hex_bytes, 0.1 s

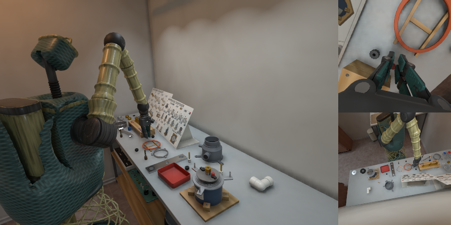R -215 622 1346, 0 100 0, -73 0 -68, 13. Base. Camera 667, -2 32 95, 100 7 0

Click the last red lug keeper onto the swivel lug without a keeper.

7FA8097C5800800800FFF800800800
